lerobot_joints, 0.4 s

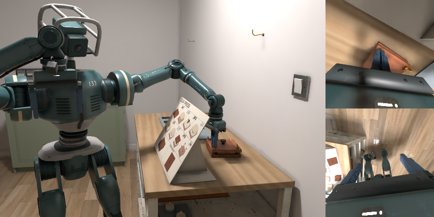R joints 107 32 -70 100 -69 115 -105, 397 -126 334, 0 0 -100, 0 -100 0, 110. L joints 8 108 -35 95 -73 63 -105, 322 572 68, 0 0 -100, -99 16 -1, 2. Torso joints 367. Base. Camera 1178 -251 516, -83 51 -23, 53 85 0
{"right_j1.pos": 106.6, "right_j2.pos": 32.3, "right_j3.pos": -69.6, "right_j4.pos": 99.7, "right_j5.pos": -69.3, "right_j6.pos": 115.4, "right_j7.pos": -105.3, "right_grip.pos": 100, "left_j1.pos": 8.2, "left_j2.pos": 107.5, "left_j3.pos": -35.1, "left_j4.pos": 95.1, "left_j5.pos": -72.8, "left_j6.pos": 62.9, "left_j7.pos": -105.2, "left_grip.pos": 2, "t1.pos": 367.1, "forward.pos": 0.0, "left.pos": 0.0, "turn_left.pos": 0.0}

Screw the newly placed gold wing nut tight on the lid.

{"right_j1.pos": 106.6, "right_j2.pos": 32.3, "right_j3.pos": -69.6, "right_j4.pos": 99.7, "right_j5.pos": -69.3, "right_j6.pos": 115.4, "right_j7.pos": -105.3, "right_grip.pos": 100, "left_j1.pos": 3.4, "left_j2.pos": 109.6, "left_j3.pos": -33.1, "left_j4.pos": 94.8, "left_j5.pos": -70.2, "left_j6.pos": 60.5, "left_j7.pos": -75.7, "left_grip.pos": 38, "t1.pos": 367.3, "forward.pos": 0.0, "left.pos": 0.0, "turn_left.pos": 0.0}
